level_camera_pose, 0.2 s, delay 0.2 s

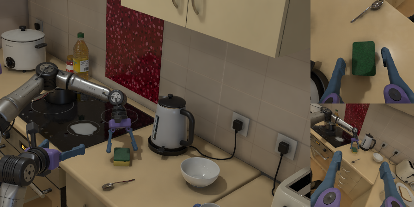R -218 654 1061, 34 23 91, 94 -12 -33, 100. L -76 939 1535, 15 82 -56, -97 0 -26, 95. Camera 990, 3 43 90, 100 -6 0
R446664515534523591594488467100 L481735634515582444403500474095

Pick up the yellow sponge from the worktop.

L481741633515582444404500474055
